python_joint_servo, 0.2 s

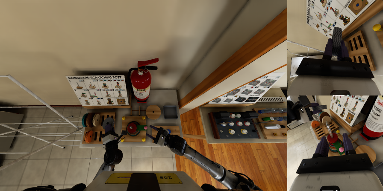R joints -18 40 -46 133 29 -19 -18, 225 -40 282, 43 85 -29, 89 -45 1, 42. L joints -42 15 -26 134 -71 -55 -3, 247 220 265, 86 36 -36, -24 -34 -91, 18. Torso joints 538. Base. Head 0 69. Camera 216 0 913, 36 0 -93, 0 -100 0
right.servo_j([-0.311, 0.700, -0.802, 2.327, 0.511, -0.332, -0.322])
right.gripper.move(0.042)
left.servo_j([-0.739, 0.261, -0.450, 2.337, -1.236, -0.951, -0.050])
left.gripper.move(0.018)
torso.move(0.538)
base.move(0.000, 0.000, 0.000)
head.move(0.001, 1.201)

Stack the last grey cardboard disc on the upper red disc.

left.servo_j([-0.743, 0.273, -0.508, 2.297, -1.436, -0.892, 0.012])
left.gripper.move(0.012)
